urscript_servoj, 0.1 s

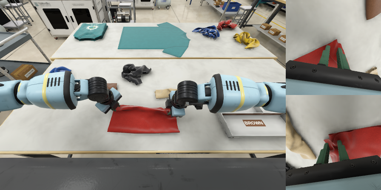R joints 99 40 -101 114 -119 71 170, 460 -143 846, 23 7 -97, -97 0 -23, 24. L joints 100 40 -101 110 63 -67 -53, 479 144 847, 23 -10 -97, 73 -63 24, 20. Torso joints 450. Base. Head 0 52. Camera 163 0 1357, 62 0 -79, 0 -100 0
servoj([1.7355, 0.6902, -1.7604, 1.9892, -2.0775, 1.2327, 2.9677]) # right
rq_move(199) # right
servoj([1.7470, 0.6917, -1.7604, 1.9270, 1.1021, -1.1722, -0.9263]) # left
rq_move(208) # left
set_torso([0.450])
set_base([0.000, 0.000, 0.0000])
set_head([0.0003, 0.9080])

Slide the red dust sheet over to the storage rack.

servoj([1.7951, 0.6947, -1.7453, 2.0011, -1.9704, 1.2673, 2.8393]) # right
servoj([1.7755, 0.7042, -1.7149, 1.9443, 1.1925, -1.2336, -0.8433]) # left
set_head([-0.0009, 0.9071])
